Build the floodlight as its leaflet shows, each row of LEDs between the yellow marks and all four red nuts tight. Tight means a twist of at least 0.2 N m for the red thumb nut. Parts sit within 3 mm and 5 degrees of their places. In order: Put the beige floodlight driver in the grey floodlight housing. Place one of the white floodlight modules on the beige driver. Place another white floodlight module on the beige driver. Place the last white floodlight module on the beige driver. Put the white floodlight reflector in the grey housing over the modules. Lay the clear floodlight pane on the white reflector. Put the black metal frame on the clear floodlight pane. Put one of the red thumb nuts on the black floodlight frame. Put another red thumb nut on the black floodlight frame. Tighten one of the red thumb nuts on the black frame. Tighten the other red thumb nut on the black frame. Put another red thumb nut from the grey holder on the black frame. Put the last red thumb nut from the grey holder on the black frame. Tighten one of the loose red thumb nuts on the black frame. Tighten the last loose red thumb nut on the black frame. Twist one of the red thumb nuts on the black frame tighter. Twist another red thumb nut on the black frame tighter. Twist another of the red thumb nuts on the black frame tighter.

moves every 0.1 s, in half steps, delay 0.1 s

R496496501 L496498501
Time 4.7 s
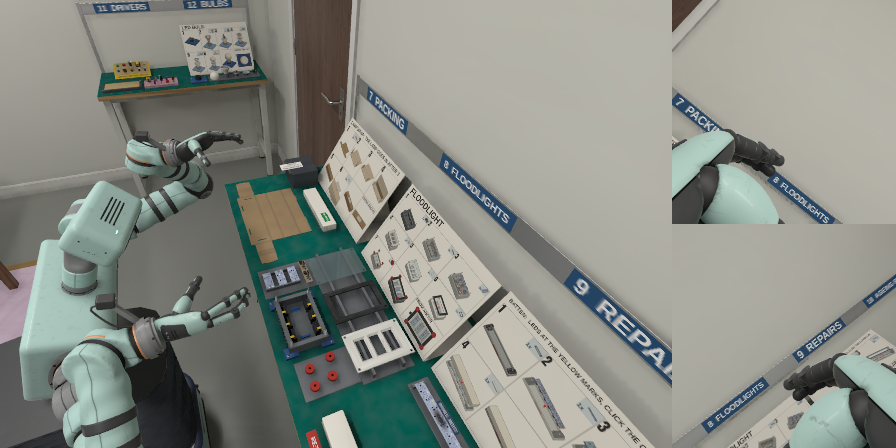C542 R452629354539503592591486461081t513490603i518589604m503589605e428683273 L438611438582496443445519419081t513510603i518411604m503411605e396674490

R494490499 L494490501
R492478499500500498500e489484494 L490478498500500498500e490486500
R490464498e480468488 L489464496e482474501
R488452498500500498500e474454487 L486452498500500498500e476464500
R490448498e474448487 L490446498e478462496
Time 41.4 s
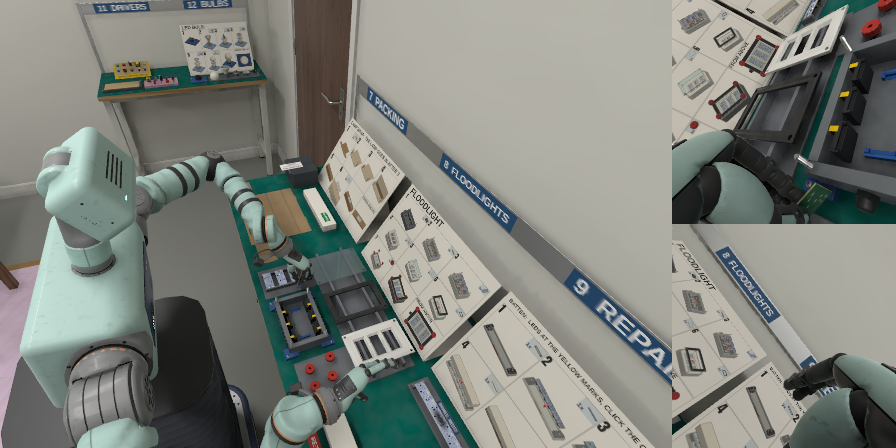C542 R527687340571564528552425540081t513490603i518589604m503590605e452676251 L480718431500600500402500519003t513469605i518456606m503452606e409657491

L498496514502484484500
L501496518504480480500
L500496520505478478500
L500496520506476476500
L502496520506476476500
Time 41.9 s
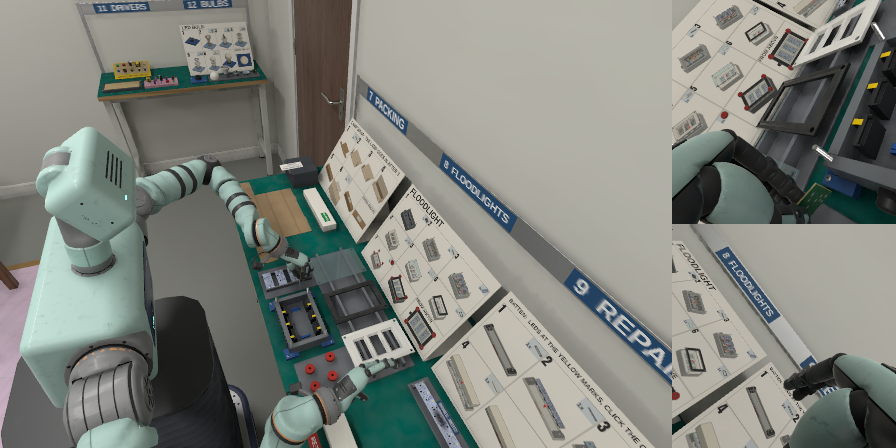C542 R527687340571564529552425540081t513490603i518589604m503590605e452676251 L481717436516599504401516502003t513469605i518456606m503453606e404664491

L503494519504476476500
L501496518504476476500
L501496518506476476500t500491497i500504499
L501496518506476476500
L502496520506478476500
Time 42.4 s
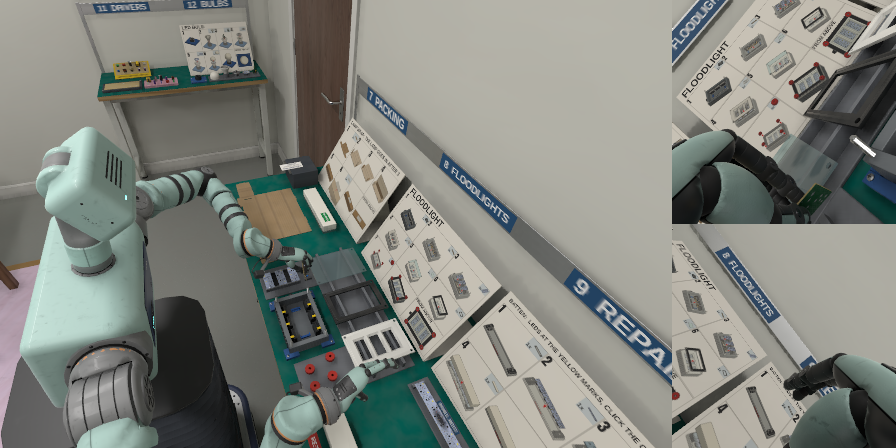C542 R527687340571564528552425540081t513490603i518589604m503590605e452676251 L483716442536592514409538481003t513469605i518455606m503453606e399675489

L501500518505480478500e493532486
L501512509504486486500e497526486
L499524502502494494500e498520488
L497526501e499514493
L497518501e500508496
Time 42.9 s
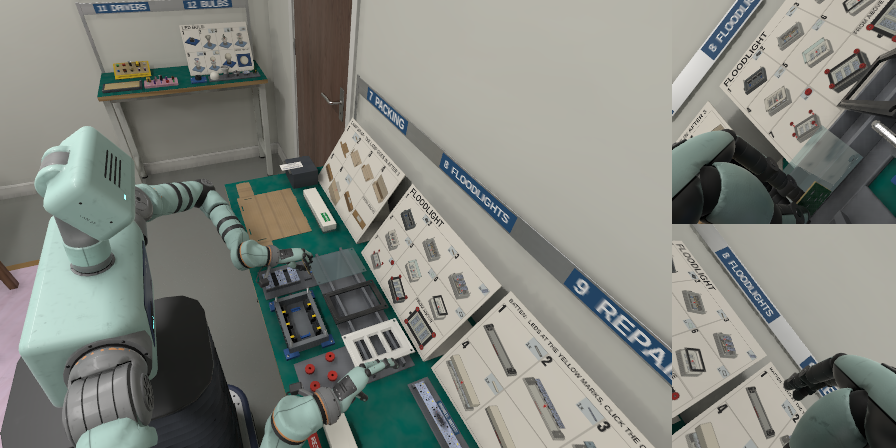C542 R527687340571564529552425540081t513490603i518589604m503590605e452676251 L484720445545587521418550471002t513469605i518455606m503452606e398682486

L497508501t500492497i499506497
hold
hold
hold
L498498499
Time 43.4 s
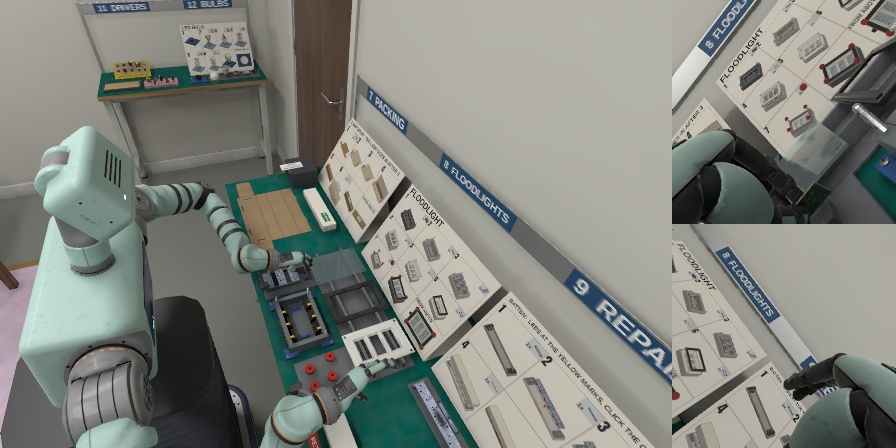C542 R527687340571564528552425540081t513490603i518589604m503590605e452676251 L484722445545587522418550471002t513469605i517456605m503453606e398682486

L498500499i500505499
hold
Lt500494498i500504499
L497498501t500498499i500501499m500501499
Lt500501500i500500499m500499500
